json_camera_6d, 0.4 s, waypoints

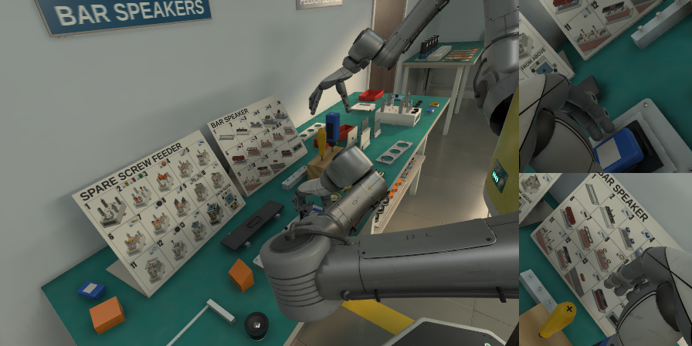R 253 -224 978, 11 87 49, -95 -6 32, 104, tips 9 -10 133, 25 112 135, 7 113 135, -11 113 131. L 162 122 824, 9 86 50, 77 25 -58, 48, tips 13 -19 134, 25 -82 135, 7 -83 135, -11 -43 70. Base. Camera 565, -11 -87 -49
{"right": {"position": [0.253, -0.224, 0.978], "rotation": [-0.302, 0.494, -0.815, -0.947, -0.057, 0.316], "gripper": 0.104, "thumb": [0.009, -0.010, 0.133], "index": [0.025, 0.112, 0.135], "middle": [0.007, 0.113, 0.135], "ring": [-0.011, 0.113, 0.131]}, "left": {"position": [0.162, 0.122, 0.824], "rotation": [0.627, -0.441, 0.642, 0.773, 0.252, -0.582], "gripper": 0.048, "thumb": [0.013, -0.019, 0.134], "index": [0.025, -0.082, 0.135], "middle": [0.007, -0.083, 0.135], "ring": [-0.011, -0.043, 0.070]}, "base": [0.000, 0.000, 0.000]}

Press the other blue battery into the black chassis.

{"right": {"position": [0.253, -0.224, 0.978], "rotation": [-0.302, 0.495, -0.815, -0.947, -0.058, 0.316], "gripper": 0.104, "thumb": [0.009, -0.010, 0.133], "index": [0.025, 0.112, 0.135], "middle": [0.007, 0.113, 0.135], "ring": [-0.011, 0.113, 0.131]}, "left": {"position": [0.160, 0.116, 0.821], "rotation": [0.627, -0.441, 0.642, 0.773, 0.252, -0.582], "gripper": 0.048, "thumb": [0.013, -0.019, 0.134], "index": [0.025, -0.083, 0.135], "middle": [0.007, -0.083, 0.135], "ring": [-0.011, -0.044, 0.071]}, "base": [0.000, 0.000, 0.000]}
